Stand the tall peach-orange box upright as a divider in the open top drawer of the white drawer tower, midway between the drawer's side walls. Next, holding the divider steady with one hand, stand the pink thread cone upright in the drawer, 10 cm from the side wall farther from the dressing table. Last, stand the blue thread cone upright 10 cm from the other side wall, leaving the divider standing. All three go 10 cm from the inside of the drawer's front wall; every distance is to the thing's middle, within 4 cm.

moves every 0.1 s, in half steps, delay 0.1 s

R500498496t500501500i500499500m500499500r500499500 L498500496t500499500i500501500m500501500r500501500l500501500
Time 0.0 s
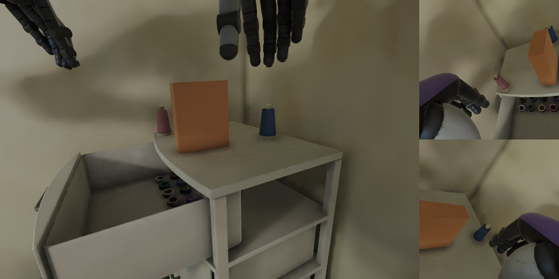C515 R518486352500600500544500590168t526482716i537682718m507683719r478684713l451681680e586440235 L395479374499600500456500410168t526518716i537318718m507317719r478316713l451319680e273465332

R492496504500494500500t500502501r500498500l500498501 L511502511500504500500t500498500r500504500l500502501
R483494517500484500500t500510503i500494502m500495500r500494500l500495503 L528510534500510500500t500490503i500506502m500505500r500508500l500505503
R476492536500474500500t500505501i500495501m500495500l500497501 L544520557500516500500t500493501i500507501m500505500r500505500l500502501
R471490550502468500500t500503501i500495501m500495500r500496500l500499501 L555526579500520498500t500494501i500508501m500506500r500505500l500501501
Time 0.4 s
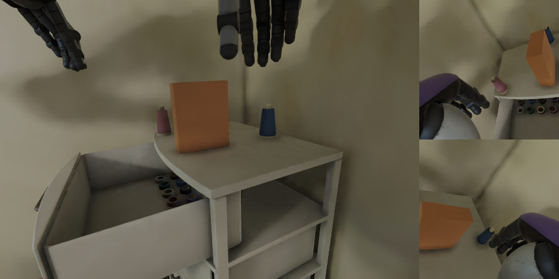C515 R516485355500600499536500593165t526488718i537679720m507680719r478679713l451677682e586441235 L399481379499600500451499413166t526513718i537322720m507321719r478323713l451323682e276467333

R465490556502466502500t500501499i500499499m500495500r500495500l500498501 L559528587502520498500t500492499i500508499m500511500r500505500l500505503
R459490559504466502500t500502500i500505498m500494500r500494500l500496503 L559526583504520496500t500499501i500498500m500501500l500504502
R456490563506466502500t500509500i500501497m500489500r500495500 L561524578508520494500t500504498i500501499m500502500r500503500l500498499
R454492569508468502500m500494500r500494500l501494503 L561526578510520493500t500497499i500505500m500506500r500506500l500501500
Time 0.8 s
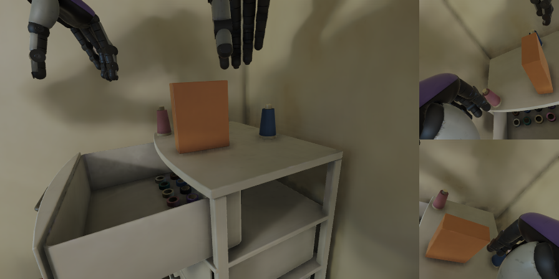C515 R509484366501600497512503599156t526489717i536668722m507674719r478673713l451675683e580440241 L411487395497600496438495422150t526505719i537329720m507329719r478327713l451327684e288470339

R451496579508468502500i500498497m500489500r500488500l501490504 L561530580510518493500t500491499i500510499m500512500r500512500l501505502e571518522
R447500587510468501500t500506499i500492499m500489500r500488500l500490504 L563532584508518494500t500490499i500511500m500512500r500512500l501504502
R447504587510472501500t500510499i500488500m500488500r500488500l500492503 L563532584510518493500t500490500i500512500m500512500r500512500l500503502
R449504579510476501500t500510500i500488500m500490500r500489500l500490503 L561530582510518493500t500488500i500512500m500512500r500506500l500509504
